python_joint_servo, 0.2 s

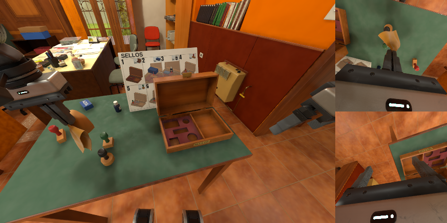R joints 101 90 -76 133 -79 98 -146, 314 -330 201, 20 4 -98, -18 98 0, 110. L joints 71 72 -45 126 104 -109 70, 327 281 201, 3 -10 -99, -26 96 -11, 2. Torso joints 330. Base. Camera 123 2 428, 73 1 -68, 2 -100 0
right.servo_j([1.764, 1.571, -1.334, 2.321, -1.386, 1.706, -2.550])
right.gripper.move(0.110)
left.servo_j([1.242, 1.259, -0.786, 2.198, 1.818, -1.908, 1.229])
left.gripper.move(0.002)
torso.move(0.330)
base.move(0.000, 0.000, 0.000)

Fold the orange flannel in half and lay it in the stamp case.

right.servo_j([1.758, 1.575, -1.340, 2.325, -1.393, 1.697, -2.552])
left.servo_j([1.331, 1.156, -0.902, 2.177, 1.790, -1.872, 1.309])
left.gripper.move(0.000)
torso.move(0.333)
